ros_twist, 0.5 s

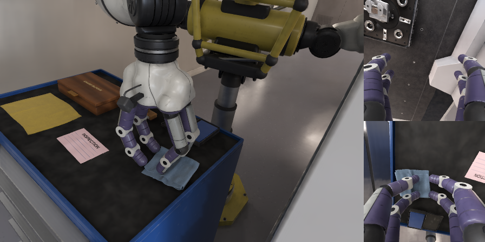R 842 7 26, 0 7 -100, -5 -100 -7, 28, tips 29 -27 234, 29 27 234, -29 27 235, -29 -27 235. L 517 868 133, 0 0 -100, 0 -100 0, 202, tips 29 117 235, 29 -117 234, -29 -117 234, -29 117 234. Camera 1250 206 417, -79 -29 -54, -40 91 10

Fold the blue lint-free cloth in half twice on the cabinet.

right_twist: {linear: {x: -0.004, y: 0.020, z: 0.001}, angular: {x: 0.00, y: -0.01, z: -0.35}}
right_gripper: {position: 0.028}
right_thumb: {thumb_x: 0.000, thumb_y: 0.000, thumb_z: 0.000}
right_index: {index_x: 0.000, index_y: 0.000, index_z: 0.000}
right_middle: {middle_x: 0.000, middle_y: 0.000, middle_z: 0.000}
right_ring: {ring_x: 0.000, ring_y: 0.000, ring_z: 0.000}
left_twist: {linear: {x: 0.000, y: 0.000, z: 0.000}, angular: {x: 0.00, y: 0.00, z: 0.00}}
left_gripper: {position: 0.202}
left_thumb: {thumb_x: 0.000, thumb_y: 0.000, thumb_z: 0.000}
left_index: {index_x: 0.000, index_y: 0.000, index_z: 0.000}
left_middle: {middle_x: 0.000, middle_y: 0.000, middle_z: 0.000}
left_ring: {ring_x: 0.000, ring_y: 0.000, ring_z: 0.000}
